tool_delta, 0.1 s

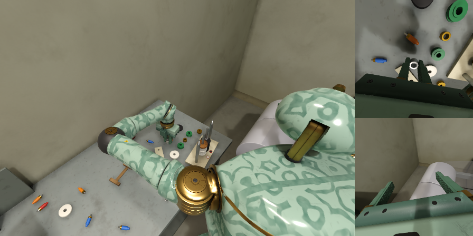R 582 586 700, 10 34 93, 99 -2 -10, 110. L -45 749 609, 0 100 -2, 86 -1 -51, 21. Base. Camera 1594, 0 69 72, 100 -1 0

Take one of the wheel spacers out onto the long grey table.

R500500500500500500500 L500499526501501500479 B500500500
